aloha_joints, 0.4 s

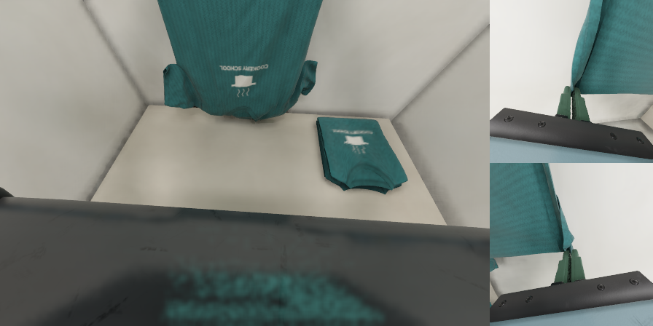R joints 141 28 -91 74 -116 55 -39, 704 -161 1431, 95 13 -28, 29 0 96, 3. L joints 130 35 -73 75 48 -69 -47, 707 270 1428, 96 8 -28, -28 1 -96, 5. Torso joints 467. Base. Camera 143 4 1371, 53 4 -85, 7 -100 0
[2.265, 0.608, -1.272, 1.308, 0.844, -1.197, -0.820, 0.05, 2.459, 0.497, -1.596, 1.284, -2.030, 0.964, -0.683, 0.03, 0.467, 0.000, 0.000, 0.000]

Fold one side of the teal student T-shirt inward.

[2.302, 0.556, -1.250, 1.203, 0.802, -1.139, -0.852, 0.06, 2.481, 0.453, -1.575, 1.184, -2.062, 0.914, -0.729, 0.00, 0.467, 0.000, 0.000, 0.000]
